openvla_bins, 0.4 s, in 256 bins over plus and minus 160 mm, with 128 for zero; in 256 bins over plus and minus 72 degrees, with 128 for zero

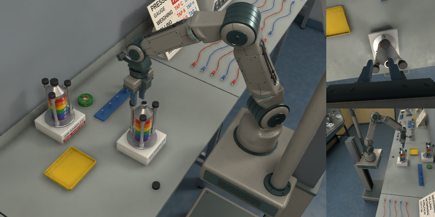R -92 -35 1384, -8 70 71, 59 -54 60, 35. Base. Camera 1249, 8 -70 -71

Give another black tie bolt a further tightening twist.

132 134 122 132 92 91 80 128 128 128
